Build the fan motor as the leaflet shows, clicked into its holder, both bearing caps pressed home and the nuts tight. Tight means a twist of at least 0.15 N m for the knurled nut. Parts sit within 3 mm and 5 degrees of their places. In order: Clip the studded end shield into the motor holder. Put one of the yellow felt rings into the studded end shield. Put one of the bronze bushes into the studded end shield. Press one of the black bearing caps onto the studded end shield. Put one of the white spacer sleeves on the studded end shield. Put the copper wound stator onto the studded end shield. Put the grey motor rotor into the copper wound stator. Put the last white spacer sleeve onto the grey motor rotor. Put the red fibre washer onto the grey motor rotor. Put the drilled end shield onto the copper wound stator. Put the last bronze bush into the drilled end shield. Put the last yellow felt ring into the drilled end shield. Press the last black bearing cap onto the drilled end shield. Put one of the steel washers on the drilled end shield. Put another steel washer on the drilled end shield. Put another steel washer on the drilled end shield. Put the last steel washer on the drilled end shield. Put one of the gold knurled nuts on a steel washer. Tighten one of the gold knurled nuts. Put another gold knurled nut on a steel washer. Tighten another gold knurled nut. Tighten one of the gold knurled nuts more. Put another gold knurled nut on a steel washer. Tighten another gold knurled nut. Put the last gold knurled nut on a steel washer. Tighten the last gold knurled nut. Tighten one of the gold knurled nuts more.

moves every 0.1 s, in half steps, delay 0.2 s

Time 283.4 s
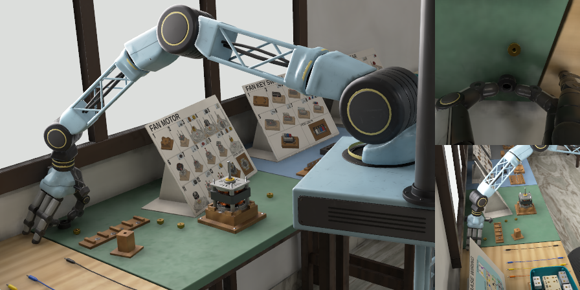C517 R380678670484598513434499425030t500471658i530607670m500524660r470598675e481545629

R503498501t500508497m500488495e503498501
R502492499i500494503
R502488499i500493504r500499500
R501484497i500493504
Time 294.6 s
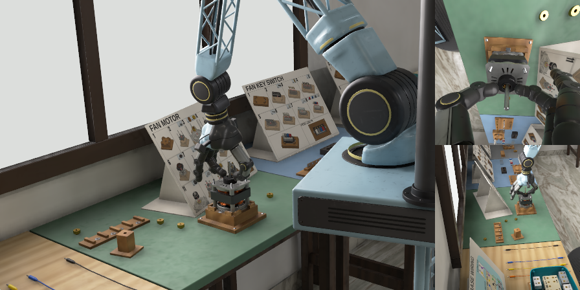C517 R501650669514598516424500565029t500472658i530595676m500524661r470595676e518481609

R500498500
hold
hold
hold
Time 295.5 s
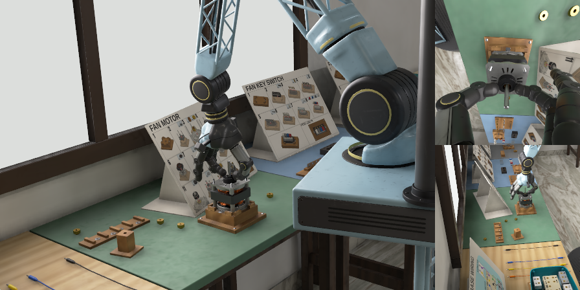C517 R501650669514598516424500565029t500472658i530595676m500524661r470595676e517481609

R500504500
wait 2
Rt500507497m500489495
Rt500501500m500499500
Rt500499500m500501500
Rt500499500
Rt500498500m500502500
Rt500498500
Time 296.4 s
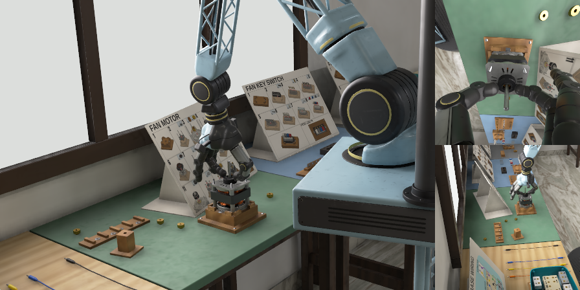C517 R501651669514598516424500565030t500471658i530595676m500524660r470595676e517481609

Rt500494500i500502499m500506500r500502499
Ri500515492m500507500r500514492
Rt500497500i500517491m500505500r500520489
Ri500516490r500518490
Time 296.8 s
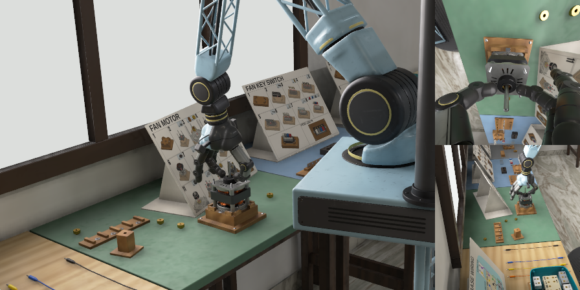C517 R501651669514598516424500565040t500467658i530599674m500529660r470599674e517481609

Ri500515489r500513492
Ri500512490r500510492
Ri500509493r500507494
Rr500504496
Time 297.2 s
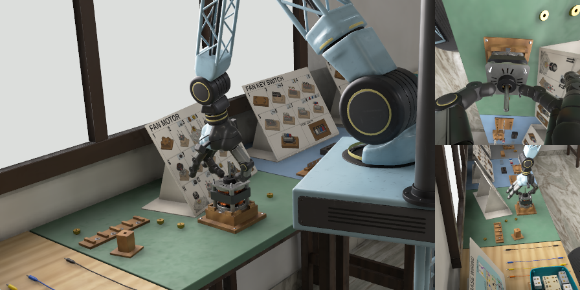C517 R501651669514598516424500565043t500466658i530620661m500531660r470620661e517481609

R500494500r500505496
R500482500t500501500
R499466498
R499450498498500501500r500501499
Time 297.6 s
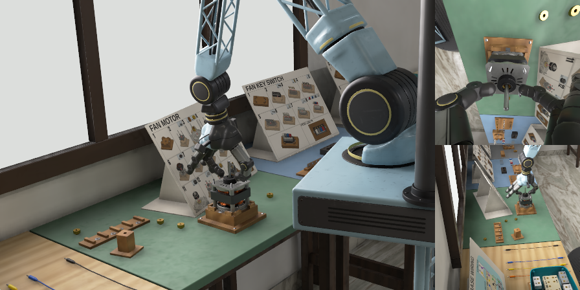C517 R501649669514598516424500565043t500466658i530624657m500531660r470624658e518480608

R500440500495500504500
R501438502489500509500
R500446500485500511500
R498460501485500511500
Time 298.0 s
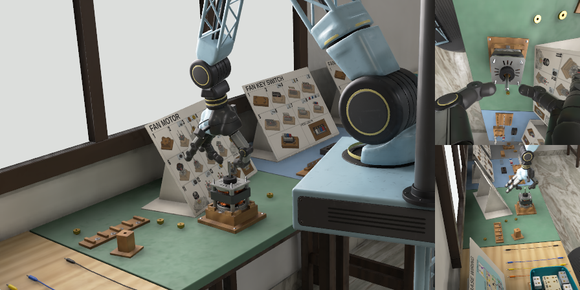C517 R501637669510599513424500565042t500466658i530624657m500531660r470625657e529473606

R498474501490500507500
R500488500495500504500
R500498500
hold
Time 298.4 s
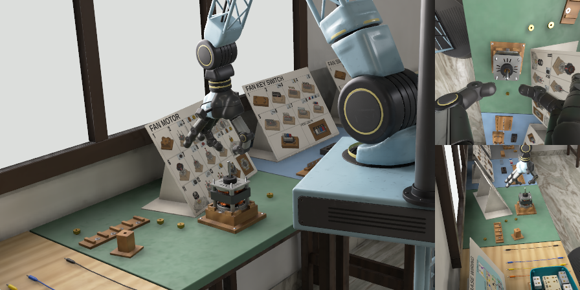C517 R500631669505600506424500565042t500466658i530624657m500531660r470625657e537470607

hold
hold
R481500493498500501500t500502500m500498500
R458500484496500502500t500506500m500495500
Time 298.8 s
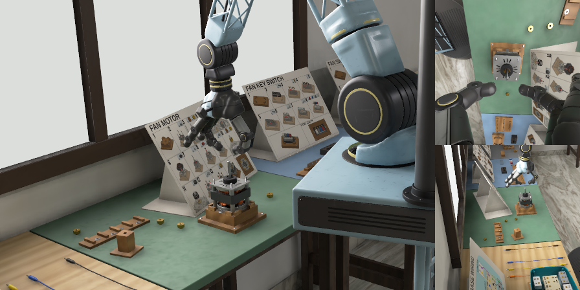C517 R500631669505600506424500565042t500466658i530624657m500531660r470625657e538470607

R430498477496500502500t500509500m500492500
R413498469495500504500t500511500m500490500
R404500467495500504500t500504500m500495500
R405506469495500504500m500495500
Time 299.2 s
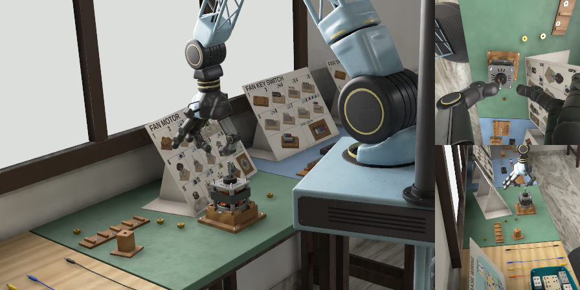C517 R484631663502600502424500565024t500476658i530624657m500522660r470625657e533472607

R405512469t500501500
R405518469497500503500t500502500
R407524470t500500499m500497499
R409530473t500504497i500495504m500492496r500496503
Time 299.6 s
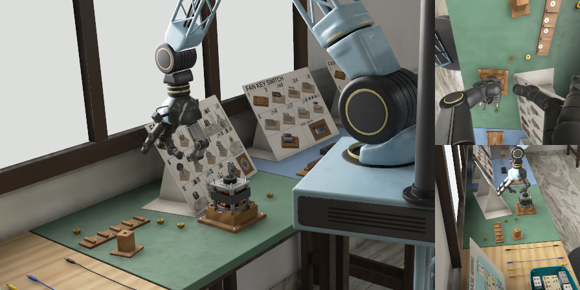C517 R466633657501600500424501565020t500476659i530624657m500519660r470625657e523477607

R407532474t500500499i500501500m500500499r500500499
R408534476t500502500m500503501r500501499
R410536475m500504502
R410538475
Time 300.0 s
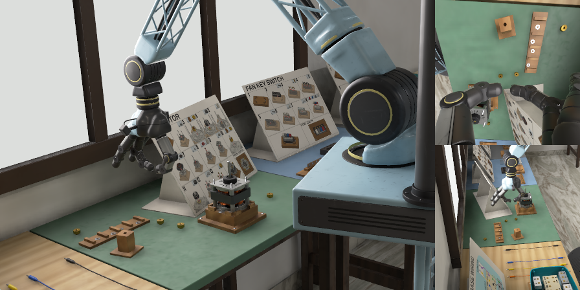C517 R446640652501600500424501565016t500478657i530623658m500517659r470623657e509486607

R410540475
R410542477
R415548477
R420556479
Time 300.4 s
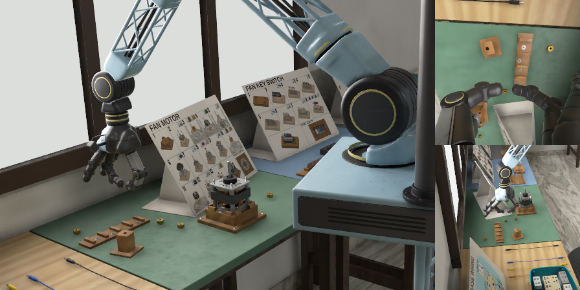C517 R426649646501600500424501565016t500479658i530624657m500519660r470624657e496497606

R435572483
R452582491
R469574494
R481554498
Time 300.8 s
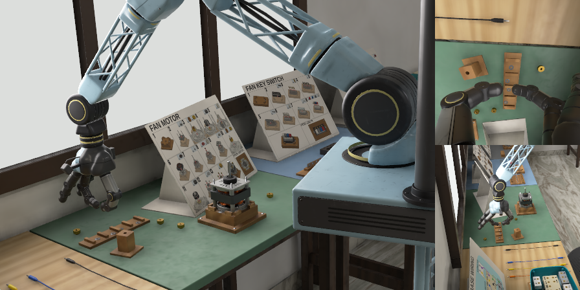C517 R412663643501600500424501565016t500479658i530624657m500519660r470624657e484512606

R493528499
hold
hold
hold
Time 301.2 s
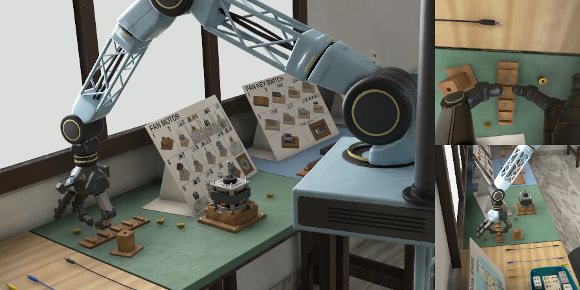C517 R409671642501600500424501565016t500479658i530624657m500519660r470624657e480518607

hold
R501506502
R501510502
R502518499
R502522499
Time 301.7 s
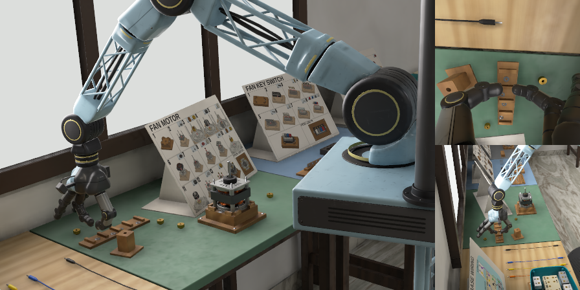C517 R409672643500600500424500565016t500479658i530624657m500519660r470624657e480519607

R503524501
R503520501
R504518500
R502514499
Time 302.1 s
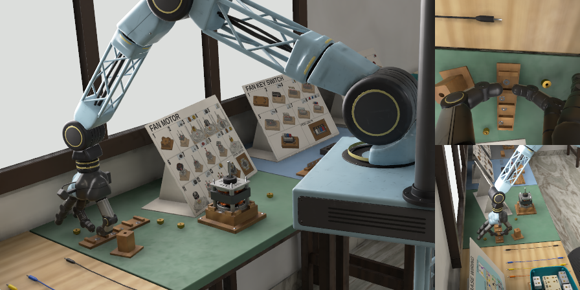C517 R410676643500600500424500565016t500479658i530624657m500519660r470624657e479522608

hold
hold
hold
hold
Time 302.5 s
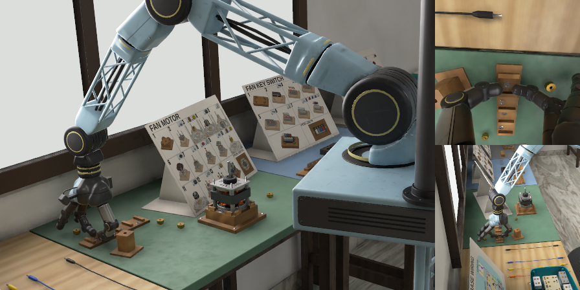C517 R410679643500600500424500565016t500479658i530624657m500519660r470624657e478523608

R501502502
R501504502
R500506500
hold
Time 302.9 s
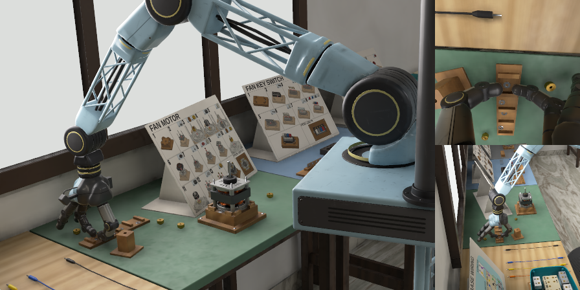C517 R410679643500600500424500565016t500479658i530624657m500519660r470624657e478523608

R500502500
hold
hold
hold
hold
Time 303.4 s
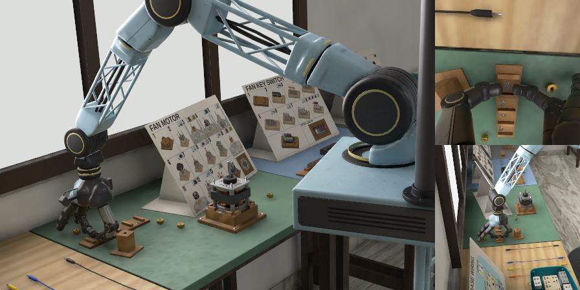C517 R410680643500600500424500565016t500479658i530624657m500519660r470624657e478523608

R500502500m500501500
hold
R500502500
Rm500501501
Rt500500501
hold
Rt500499501
Rt500501501m500499501
Rt500505500m500495500
hold
Rm500495500
Rt500503500m500495500
Rt500503500m500495500
Rt500499499m500499499
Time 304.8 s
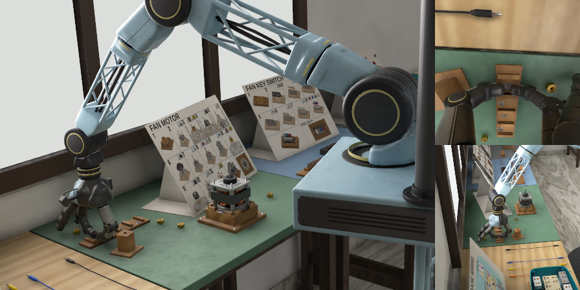C517 R410680643500600500424500565007t500483658i530624657m500514660r470624657e478524608

Rt500501498i500495504m500496497r500495504
Ri500493506r500493506
Rt500503499i500492506m500495498r500492506
Ri500492506r500492506
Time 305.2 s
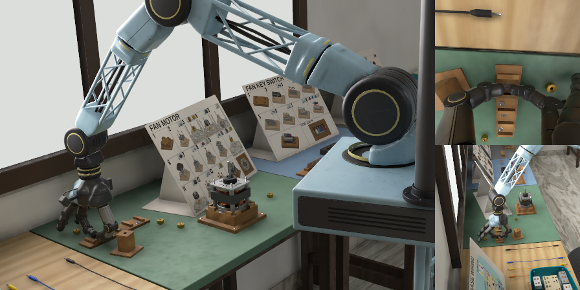C517 R410680643500600500424500565007t500483657i530621660m500513659r470621660e478524608

Ri500492506r500492506
R500498500i500492505r500492505
R500494500i500492505r500492505
R500488500i500492505r500492505
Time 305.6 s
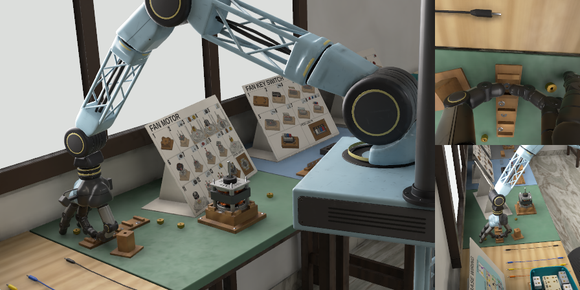C517 R410680643500600500424500565006t500483658i530611667m500513660r470611668e478524608

R502484499r500493504
R500482500i500494503r500494503
R500482500
R500482500
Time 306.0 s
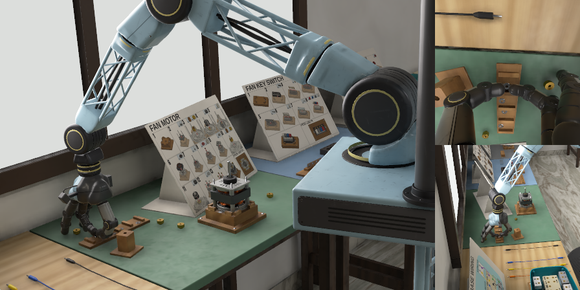C517 R410677643500600500424500565006t500483658i530603672m500513660r470602673e479521608

R500482500
R498482501
R500486500
R500492500
